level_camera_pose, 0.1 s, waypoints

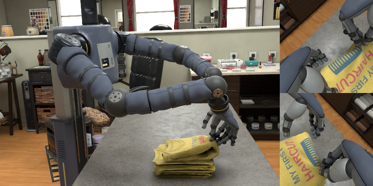R 252 409 998, -34 93 17, 90 27 33, 0, tips 16 35 126, 22 49 125, 6 49 126, -12 47 121, -27 88 110. L 275 424 1113, -45 89 -10, -80 -35 49, 70, tips 15 -5 125, 21 -90 125, 4 -90 125, -13 -90 122, -27 -88 109. Base. Camera 543, -1 23 97, 100 4 0
R563602499466593517590527533000t500500500i500500500m500500500r500500500l500500500 L569606528455589490420465549070t500500500i500500500m500500500r500500500l500500500 B500500500

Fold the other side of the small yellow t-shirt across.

R563601499467593517591526533000t502531487i497484493m499491495r500501500l500501500 L569605528456589490420466550070m500500501r501500500l499497499 B500500501
